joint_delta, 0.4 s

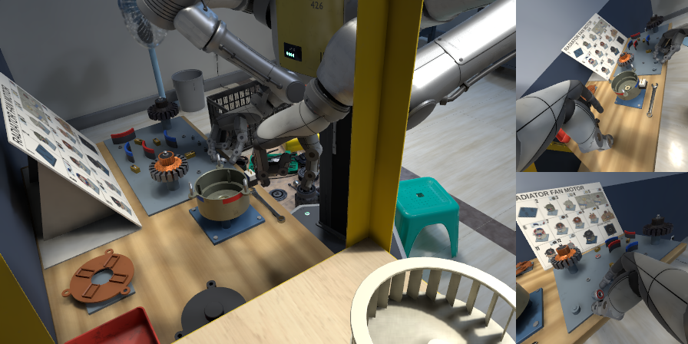R joints 108 5 -111 126 -119 103 47, 432 -7 16, 65 33 -69, 45 -89 0, 18, tips 15 26 135, 17 74 135, 6 48 80, -11 44 71. L joints 112 93 -123 105 -43 40 131, 550 321 166, 0 0 -100, -58 82 0, 31, tips 13 -18 134, 16 -83 135, 7 -47 80, -11 -44 71. Torso joints 656. Base. Camera 930 704 553, -53 -63 -56, -72 69 -8

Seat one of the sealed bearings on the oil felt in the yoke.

R500500500500500500500494t501504499i500496500m500500500r500500500 L500500500500500500500499t500500500i500500500m499501500r500501499
